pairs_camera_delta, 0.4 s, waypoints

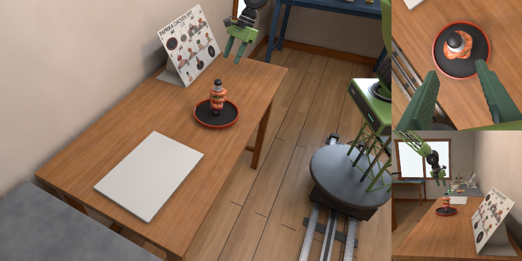R 139 -283 1102, -34 84 42, -62 -54 57, 50. Base. Camera 815, -1 -72 -69

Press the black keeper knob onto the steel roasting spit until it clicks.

position x=+6 y=-10 z=-2 rotation rx=+0.1 ry=+0.1 rz=-0.2 | base forward=+0 left=+0 turn_left=+0.0
